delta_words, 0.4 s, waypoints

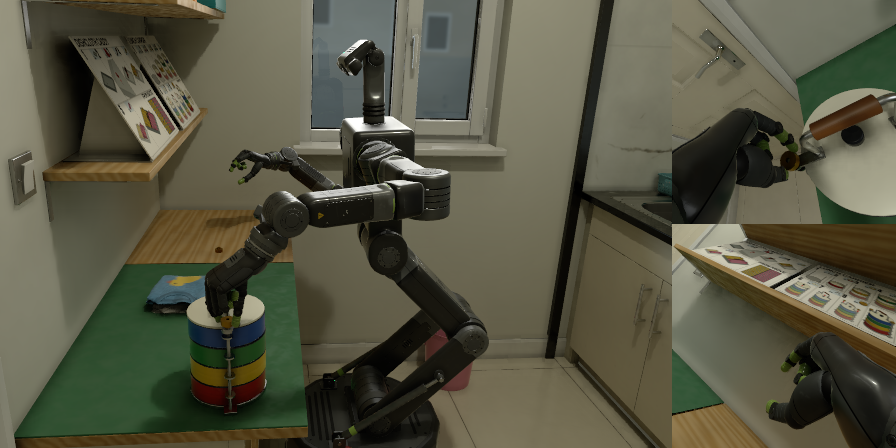R -327 461 1929, -61 57 -54, -43 -82 -38, 26, tips 15 18 124, 15 75 125, 7 43 74, -10 40 66, -22 39 59. L -184 495 949, 0 100 0, 93 0 37, 2, tips 1 -35 125, 29 -60 126, 7 -44 69, -10 -41 62, -22 -40 56. Base. Camera 700, 1 31 95, 100 -3 0

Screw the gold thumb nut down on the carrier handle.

R right 0 open 1t500500500i500500500m500500499r500500500l500500499 L down 1 tipaway 0 open 12t507509500i494491500m500500499r500500500l500500500 B500500500
